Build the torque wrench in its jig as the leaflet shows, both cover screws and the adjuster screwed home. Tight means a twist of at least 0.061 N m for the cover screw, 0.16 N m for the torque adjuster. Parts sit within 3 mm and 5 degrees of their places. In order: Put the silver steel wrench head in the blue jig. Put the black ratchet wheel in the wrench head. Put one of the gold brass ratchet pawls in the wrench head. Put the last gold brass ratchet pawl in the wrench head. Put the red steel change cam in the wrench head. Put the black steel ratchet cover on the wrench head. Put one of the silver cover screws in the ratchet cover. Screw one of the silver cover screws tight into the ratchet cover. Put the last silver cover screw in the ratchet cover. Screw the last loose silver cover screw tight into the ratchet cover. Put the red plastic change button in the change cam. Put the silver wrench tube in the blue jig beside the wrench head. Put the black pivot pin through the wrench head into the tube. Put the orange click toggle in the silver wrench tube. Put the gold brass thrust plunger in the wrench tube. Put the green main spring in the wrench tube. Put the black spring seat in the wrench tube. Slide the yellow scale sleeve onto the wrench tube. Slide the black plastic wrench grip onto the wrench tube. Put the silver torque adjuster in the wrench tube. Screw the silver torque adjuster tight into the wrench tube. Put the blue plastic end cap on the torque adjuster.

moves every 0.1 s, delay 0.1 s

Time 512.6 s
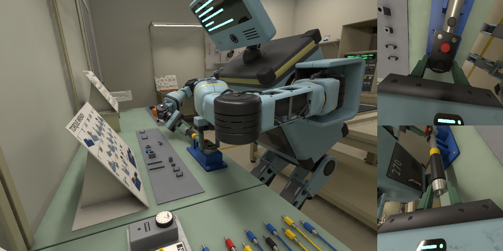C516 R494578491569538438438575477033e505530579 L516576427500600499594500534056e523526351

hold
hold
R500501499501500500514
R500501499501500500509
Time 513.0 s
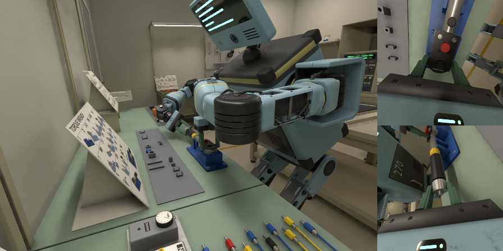C516 R494578491569537438440576477034e504530578 L516576427500600499594500534056e523526351

R500500500
hold
R500500500499500502500
R500500500498500506500
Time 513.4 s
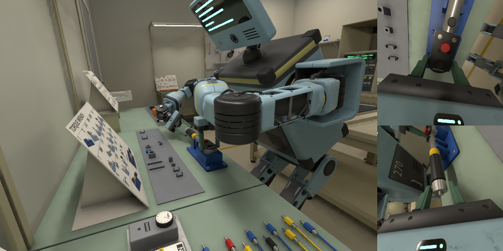C516 R494578490569537438439576478042e504530578 L516576427500600499594500534056e523526351

R500500500497500510500
R499500500496500514500
R499500500495500516504
R500500500494500517500
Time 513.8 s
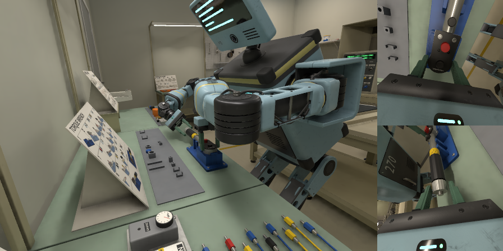C516 R494578490562545436427563474042e507529580 L516576427500600499594500534056e523526351

R500501500494500518500
R499500500494500518497
R499499500494500517500
R500500500495501517500
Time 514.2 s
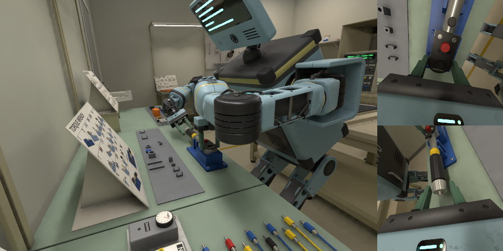C516 R493578490549553431413539468043e513526584 L516576427500600499594500534056e523526351

R500500500495501517500
R500500500494500517500
R500500500494500517500
R500500500495500517500
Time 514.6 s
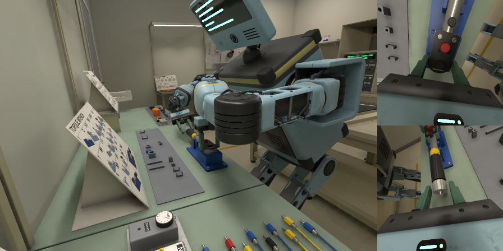C516 R493578490534557425407512466043e520523588 L516576427500600499594500534056e523526351

R500500500495500517500e517497506
R500500500494500517500e517498506
R500499500494500518500e517497505
R499499500495500518500
